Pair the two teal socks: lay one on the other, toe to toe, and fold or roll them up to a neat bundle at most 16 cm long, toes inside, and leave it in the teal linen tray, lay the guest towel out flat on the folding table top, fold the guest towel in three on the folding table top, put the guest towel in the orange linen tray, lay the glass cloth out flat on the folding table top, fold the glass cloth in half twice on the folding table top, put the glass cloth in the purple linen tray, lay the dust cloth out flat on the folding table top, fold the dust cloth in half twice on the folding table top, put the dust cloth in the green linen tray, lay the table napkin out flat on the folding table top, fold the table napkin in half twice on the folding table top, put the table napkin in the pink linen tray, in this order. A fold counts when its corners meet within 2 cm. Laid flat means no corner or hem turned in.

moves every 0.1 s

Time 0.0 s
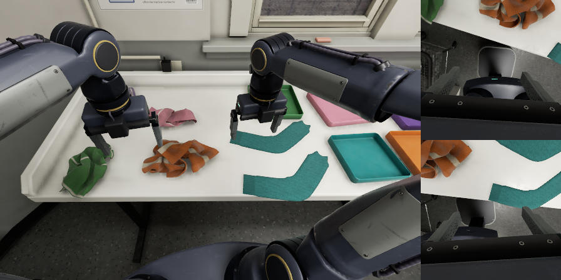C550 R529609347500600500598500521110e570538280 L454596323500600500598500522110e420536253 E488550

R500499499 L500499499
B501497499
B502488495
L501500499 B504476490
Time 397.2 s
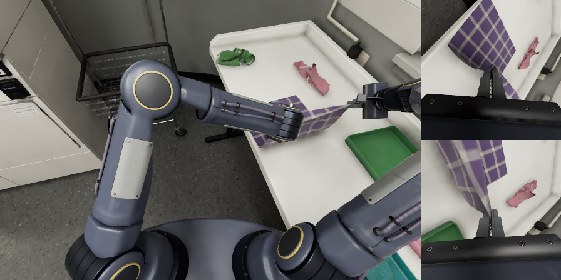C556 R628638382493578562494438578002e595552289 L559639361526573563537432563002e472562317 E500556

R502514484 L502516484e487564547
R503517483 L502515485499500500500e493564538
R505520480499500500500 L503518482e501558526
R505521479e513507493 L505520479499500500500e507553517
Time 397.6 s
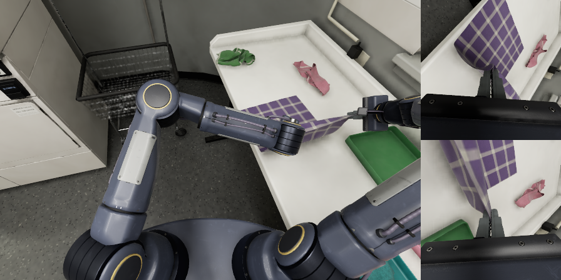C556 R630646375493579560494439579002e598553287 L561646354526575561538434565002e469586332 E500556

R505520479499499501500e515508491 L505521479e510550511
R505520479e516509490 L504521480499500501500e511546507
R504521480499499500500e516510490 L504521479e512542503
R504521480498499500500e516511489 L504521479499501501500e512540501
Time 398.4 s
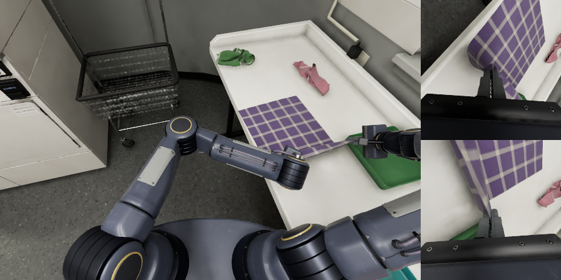C556 R634664359491581558493442581002e610561277 L566665338525577558540437566002e478621335 E500556

R505521480499499500500e517516485 L504521480e510530492
R504521479499499500500e517517484 L504522480499501500500e510530491
R503519481e515516485 L504520481499500500500e510527490
R503515485499500500500e511513489 L503516485499500501500e508521491
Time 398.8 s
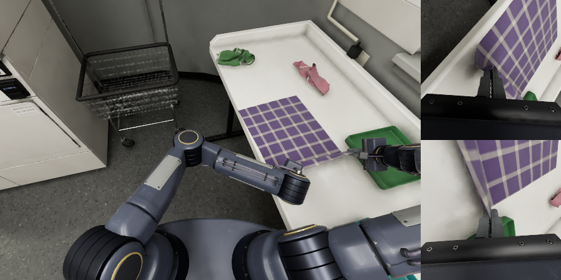C556 R636673351490582557493442581002e617567271 L568673331525578557540438567002e482633331 E500556

R502511489 L502511488e506514493
R500505494 Le503507497
hold
hold
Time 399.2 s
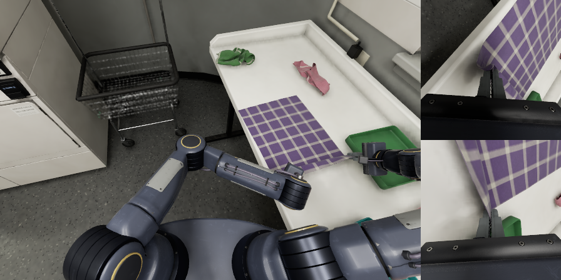C556 R637675349490582556493443582002e619569269 L568675329525578557541438567002e483636330 E500556

hold
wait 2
L500500499
hold
hold
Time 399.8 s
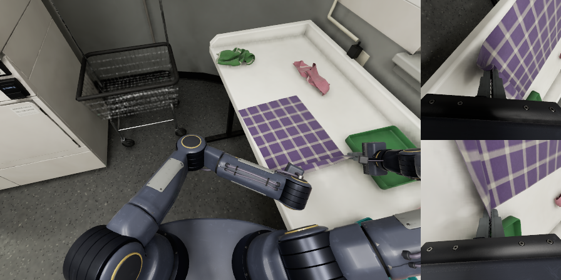C556 R637675349490582556493443582002e619569269 L568675329525578557541438567002e484636330 E500556

hold
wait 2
B497499500
B487496500
B472493500
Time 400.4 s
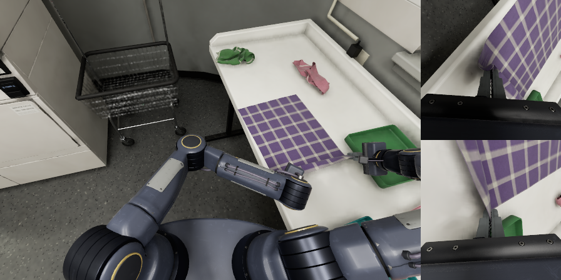C556 R637675348490582556493443582002e619569268 L569675328525579556541439567002e484636329 E500556

B461490500
B460489500
B470491500
B485496500
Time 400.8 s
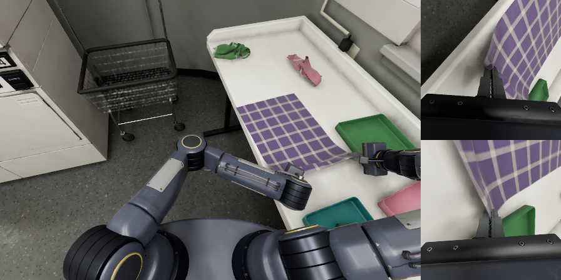C556 R637675350490582557493443582002e618569271 L568675329525578557541438567002e483636332 E500556

hold
hold
hold
hold
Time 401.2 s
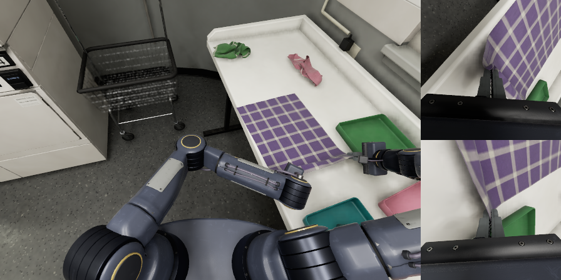C556 R637675349490582556493443582002e619569269 L568675329525578557541438567002e484636329 E500556

hold
hold
hold
R499501499 L499501499
R499504498 L499504498
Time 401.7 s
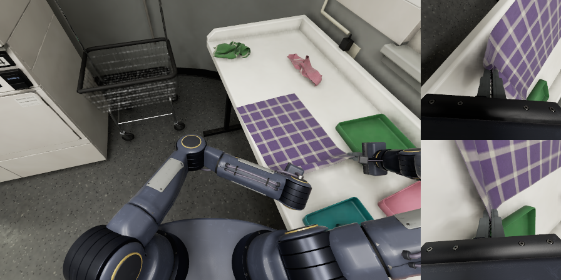C556 R637675349490582556493443582002e619569269 L568675329525578557541438567002e484636329 E500556

R500507497 L499507498
R500509496 L499509498e500510497
R500509496 L500510498e500512496
R500509497 L500510498e500510496
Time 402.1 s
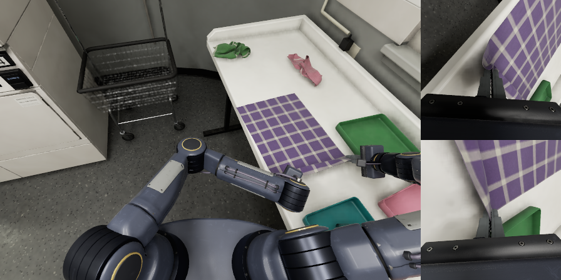C556 R637679348490582556493443582002e621572268 L569679328525578557541438567002e484640329 E500556

R500509497 L499510498e500508497
R499510497 L499510498e500508497
R499507497e506511494 L499508498e500507498
R500504498 L499505498
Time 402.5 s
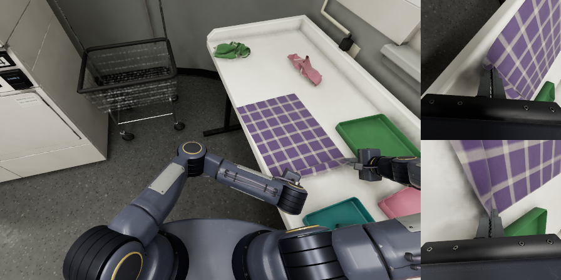C556 R637683348490582556493443582002e623576267 L569683328525578557541438567002e483643327 E500556

hold
L499500499
R499499499
hold
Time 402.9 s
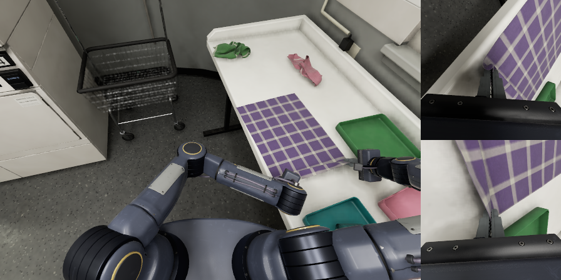C556 R637684347490582556493443582002e624577266 L569684328525578557541438567002e483643327 E500556

hold
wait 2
R499497502500500500515 L500498502500500500515
R499496504500500500521 L502496504500500500521
R499494504e501501500 L502494504
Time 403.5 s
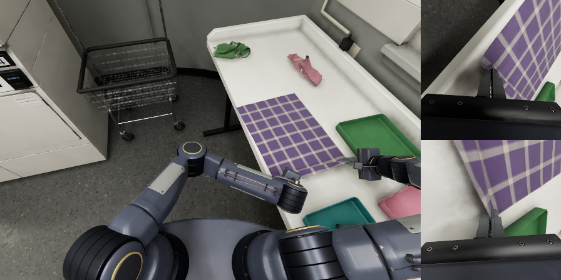C556 R637683349490582556493443582002e623576267 L569683329525578557541438567003e483643328 E500556

R499493502500500500522e501500497 L501493501500500500522
R499491499e500498495 L499492498
R500490496500500500503e498496494 L498491496
R500489492e498495491 L496490493
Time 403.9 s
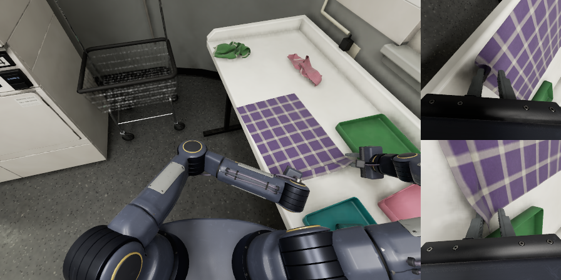C556 R638680348490582556493443582025e623575265 L569680328525579557541438567024e484641328 E500556

R500489490e498495489 L495490490
R500491490e499496489 L495491489
R500492491500500500503e499497490 L495492491500500500504e502503498
R499486491499501500500e496491490 L496486494
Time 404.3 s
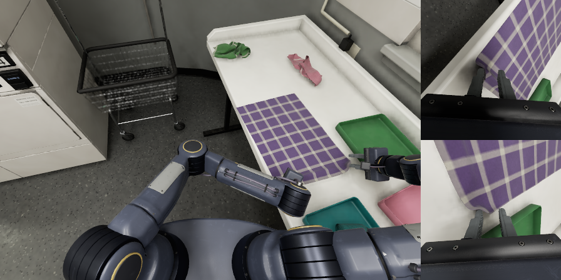C556 R638677345490582556493443582028e622573260 L568677325525579557541438567024e484641328 E500556

R497479490498501500500e491485491 L496479496500500500506
R495474490497502501500 L497474497
R495475490497502501504 L497474498e503481504
R496475491497502501500 L497474498e503480504
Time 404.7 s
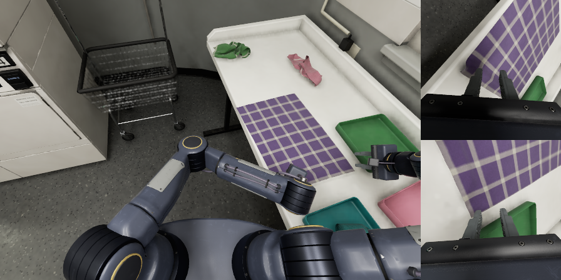C556 R637667341491584553496447584032e617566258 L567667324525579557541438567030e485637329 E500556

R496475491497502501500 L497473498500500500504e503480504
R496475490497502501500 L497475498500500500500e503483503
R496475491497501501500 L497476498e502481503
R497484494 L497485498
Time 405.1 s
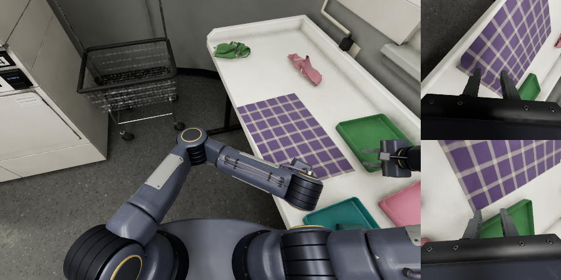C556 R635657337491587549498450587032e610556257 L566657323525579557541438567034e486628330 E500556

R498494498499500500505
R499499499
hold
hold
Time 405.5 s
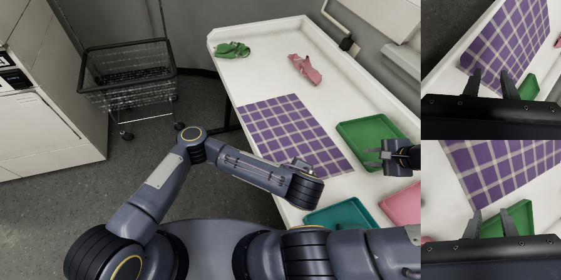C556 R635656337491587549499451587037e609555257 L566656323525579557541439567034e486627330 E500556

R499499499500500500504 L499499499
R499499499500500500497
hold
hold
R496497502500500500507 L492497501500503502500e493492505
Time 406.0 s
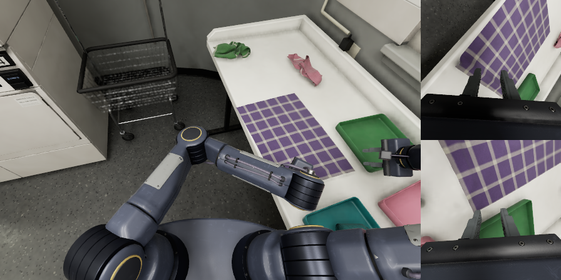C556 R635656337491587549499451587034e609555257 L565656323525579556542439567034e486627331 E500556

R493496506499500499500 L484496503499507505504e484484510
R489495510497500499500 L475494505498511507500
R487494512496500499500 L471493506498514509500
R486494512496500499500 L469493507498515510497
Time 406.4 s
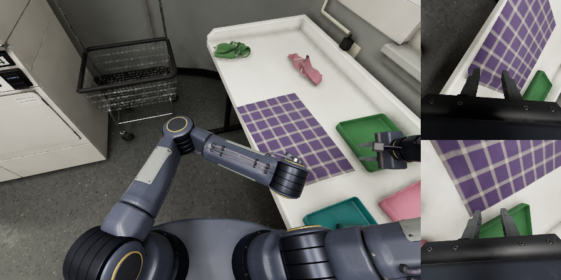C556 R631654342492589545498455589034e607553260 L556654326525583550559445560038e477621335 E500556

R485494512496501498505 L468492507497515510500
R484494512495501498500 L468493507497516510500e465487510
R484494512495500499500 L468493507497516511500
R485495511496500499500 L468494507497515511500e466479506
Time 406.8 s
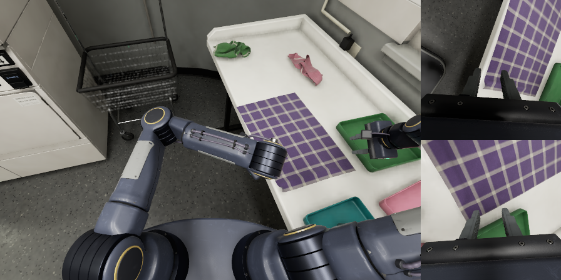C556 R625652347494592539498461592039e604551266 L543650329523588541578458546035e463616339 E500556

R484495510496500499500 L469494507497515510500e466479504
R483496510496500498500 L468495508498515510500e466485503
R483496510496500498503 L468495509497515510500e468484500
R483496509496500499500 L469495509497515511505e468479499
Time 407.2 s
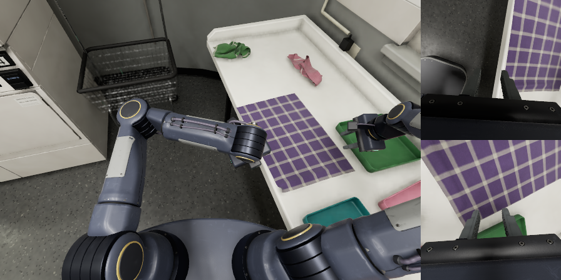C556 R619651352496594533497466594039e601550271 L530649333518593533591472529035e449608340 E500556

R483496508496500499500 L469495509497515510503
R483496509496500499496 L469495509498516510500
R482498508496500499497 L469497509498516510500
R482497508496500499500 L470497509498515511500
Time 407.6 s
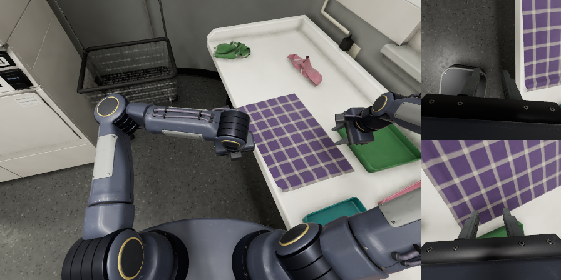C556 R612651355497596528497472596041e600550275 L518648337511596527599486508038e437604339 E500556

R482497507496500498508 L470498508497515511500e478485494
R482498507496500498500 L469498509497515510500e477485493
R482498507496500499500 L469498509498515509500e478492493
R481499507496501499500 L469499510498516508500e476499493
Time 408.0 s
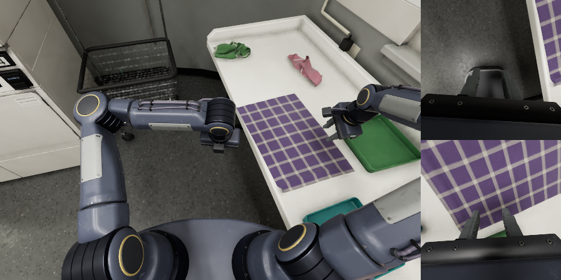C556 R605650359499598522496478597040e598549280 L505647341503598522599500486038e428599336 E500556

R480499506496500499500 L469499510498517506506e473503492
R479498506497500500500 L469499510498518504500e470505491
R480498505497500500500 L469500509498518502500e469507489
R480500505497500500500 L469501510497518502500e469508488
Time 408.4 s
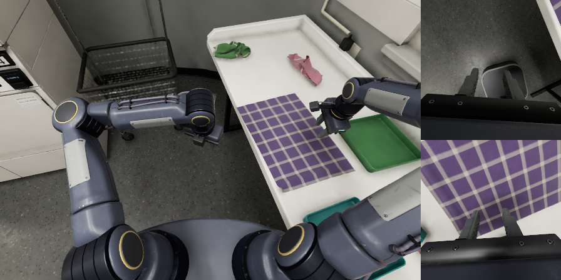C556 R598650361500598518497482598040e596550284 L494647345503598518593504464043e416600332 E500556

R479500505497500500504 L470501510497518502500e472508488
R479500505498500500500 L471501510498518502497e474507488
R478500504498500500500 L470502510498519502500e475507487
R478500503497500500500 L470502510498518502500e478507487
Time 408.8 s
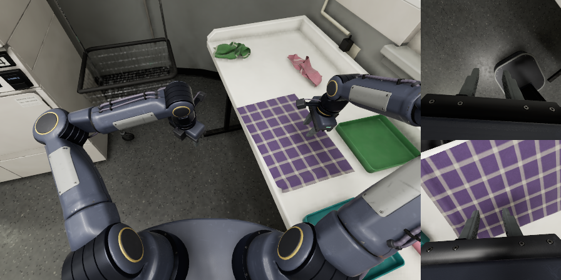C556 R589651363500599514496486599040e594551289 L482649349504599514580505440041e404604327 E500556

R478500503497500500505 L471502510498518502500e480507487
R477501503497500500500 L470502511498518502500e482506487
R477501502497500500497 L470502511498519502500e481498485
R476501502 L469502511498519502500e482490484
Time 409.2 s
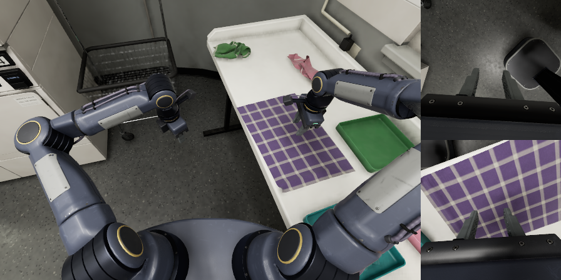C556 R580651365500600509497491600045e592552293 L470649354505599509562504421041e396605320 E500556

R476501502498500500500 L470502511498518502505e485493486
R475503501497500501500 L470503511498518503500e488501489
R476502501497500501500 L471504511498518503500e490506491
R476501501497500500500 L471503511498518502497e491505492
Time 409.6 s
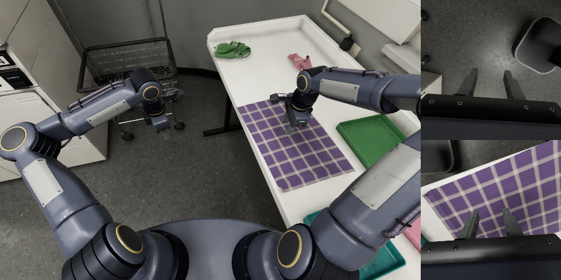C556 R569651366500600505497495600042e589553298 L456651360503600504536503407046e390604315 E500556

R475502501497500500500 L472503511498519502500e492505493
R474503501497500500500 L472504511498519502500e493500493
R475504499497500500505 L473506511498518502508e495491493
R479502499 L478504509498514502500e496489494
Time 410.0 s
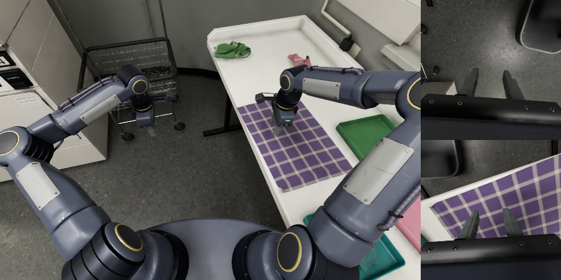C556 R558654366500600501497499600042e586555303 L444653365501600500510500401043e387604312 E500556

R487501499499500500500 L485502506499510501500e499496498
R494500499 L493501503
R498500499500500500504
R500499499500500500497
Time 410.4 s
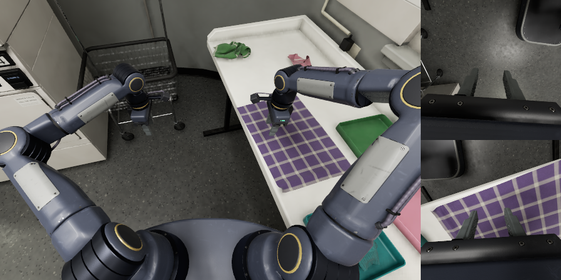C556 R556654366500600500497500600047e584555305 L442654366501600499504499400044e386603311 E500556

hold
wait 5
R501500499 L501499499
R502500499
L501499499
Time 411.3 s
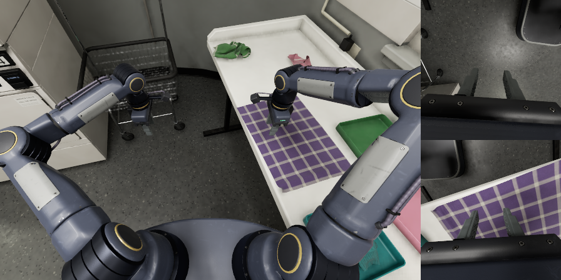C556 R556654366500600500497500600044e584555305 L442654366501600499504499400044e386603311 E500556

hold
hold
B501501498
B503503493
B507507485
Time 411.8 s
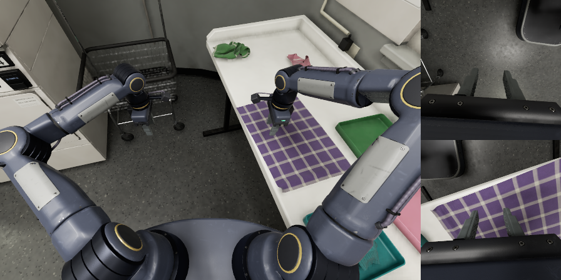C556 R556654366500600500497500600044e584555305 L442654366501600499504499400044e386603312 E500556

B510511476
B514515468
B518519460
L500499499 B522522452
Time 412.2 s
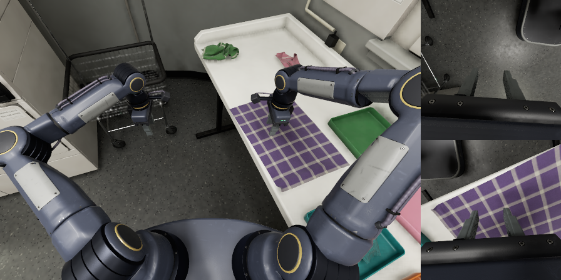C556 R556654367500600500497500600044e584555306 L442654366501600499504499400044e386603312 E500556

B525525446
B528528439
B530530434
B533531428
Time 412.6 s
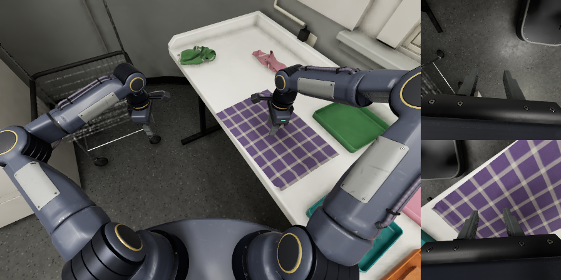C556 R556654367500600500497500600044e584555304 L442654366501600499504499400044e387603315 E500556

B536534422
B538536420
B539537416
B540537415
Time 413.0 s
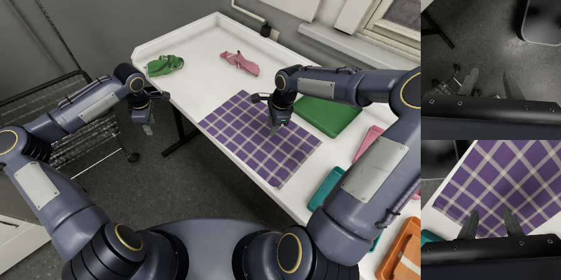C556 R556654367500600500497500600044e585555305 L442654366501600499504499400044e387603311 E500556

B541539411
R500500500 B541538414
B541539412
B540538415
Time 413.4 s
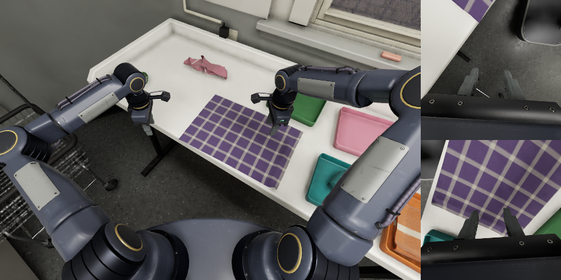C556 R556654367500600500497500600044e585555305 L442654366501600499504499400044e387603311 E500556

B539537417
B538535420
B537534421
B534532427
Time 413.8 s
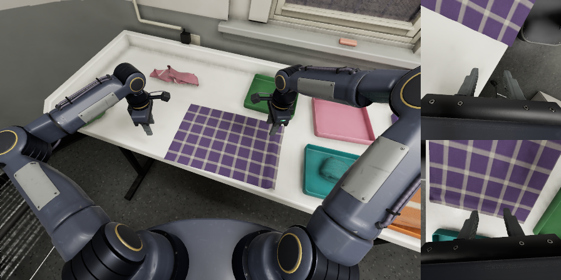C556 R556654366500600500497500600044e585555305 L442654366501600499504499400044e387603311 E500556

B531530432
B528528438
B525525445
B522522452
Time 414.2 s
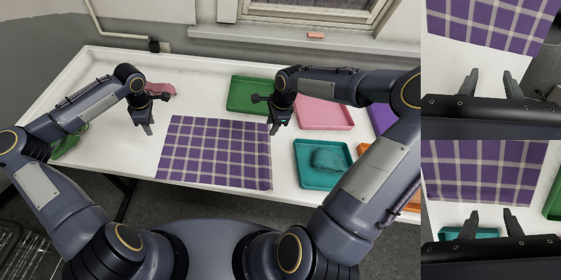C556 R556654366500600500497500600044e585555305 L442654366501600499504499400044e387603311 E500556

B518519459
B514515468
B511512475
B508508482
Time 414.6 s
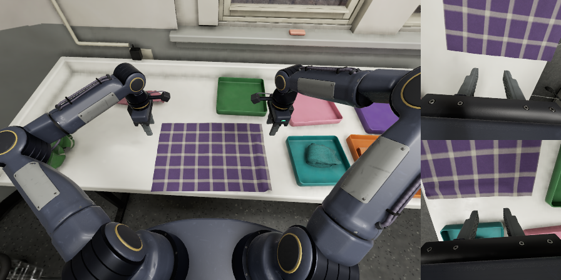C556 R556654366500600500497500600044e584555305 L442654366501600499504499400044e387603311 E500556

hold
hold
hold
hold
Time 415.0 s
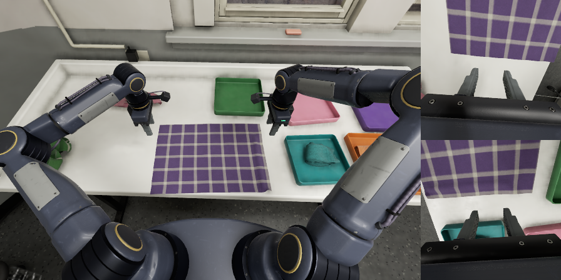C556 R556654366500600500497500600044e584555305 L442654366501600499504499400044e386603311 E500556

hold
hold
hold
R500505505 L500505505
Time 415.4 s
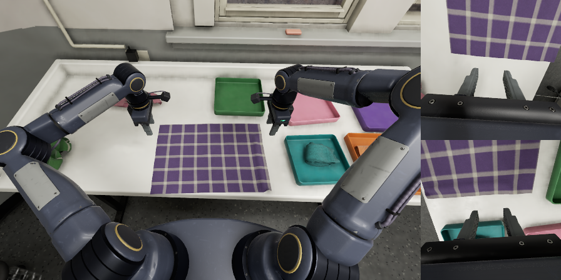C556 R556654367500600500497500600044e584555305 L442654366501600499504499400044e387603311 E500556

R499511512500500500503 L500511512500500500503
R499517519499501500500 L500517519500501500500
R499520523 L499520523500501500497
R498523526 L499523525499501500500e514517516
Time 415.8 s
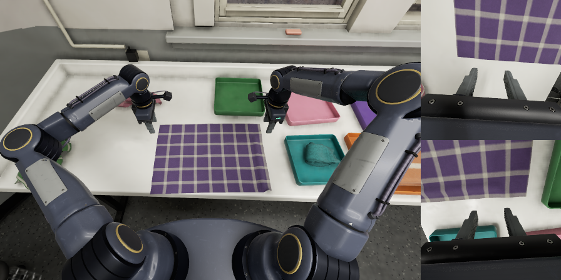C556 R556662375500600499498501600047e583562313 L442662375501600498503498400047e390606315 E500556

R497523527500500500494 L499523526e516517517
R498523527500501500500 L499523526500501501500e516516515
R498524526500501500493 L499523526
R498524526500501500500 L499524527500501500500
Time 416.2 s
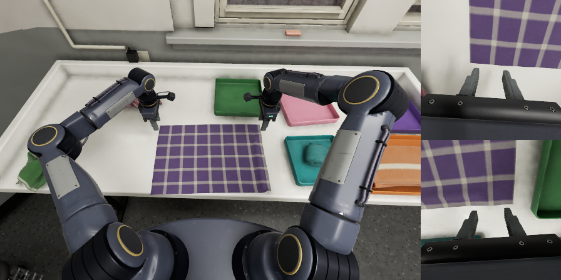C556 R555672385500600498499502600047e580573323 L441672384500600497502497400041e396614321 E500556

R499522525 L498523526500501500500
R499518520 L499518520
R499512513500501500500 L500511514501501500503
R499505506 L500505506
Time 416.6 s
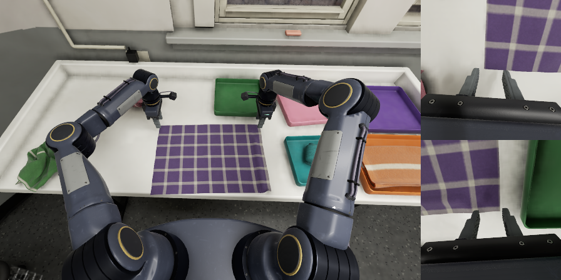C556 R554680394500600497500503600040e576583329 L441680394501600497501497400041e403618326 E500556

hold
L500499499500500500495
hold
hold
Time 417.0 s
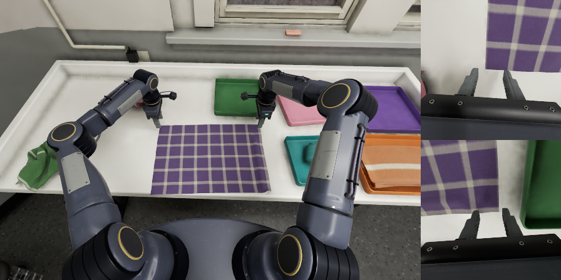C556 R554680394500600497500503600040e576584330 L441680394501600497501497400044e403618326 E500556

L500499499500500500505
hold
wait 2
R501502499 L501502498
R502505499 L501505498
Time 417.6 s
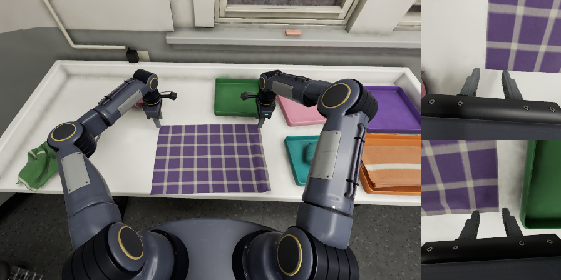C556 R554680394500600497500503600040e576584330 L441680394501600497501497400039e403618326 E500556

R503508499500499500500 L501508498501499501500
R503510499 L502510498
R503511499 L502511497
R503510499 L502511497
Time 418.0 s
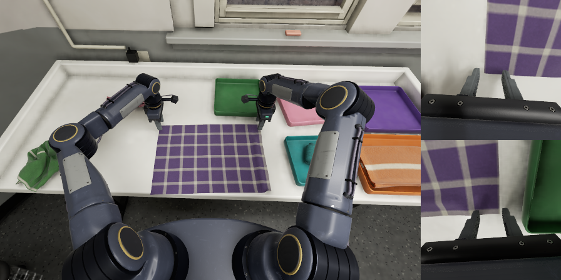C556 R555685394500600497499503600040e576587331 L441685393500600497501497400039e403620326 E500556

R503508499 L501508497
R502506499 L501505498
L501502498500499500500
hold
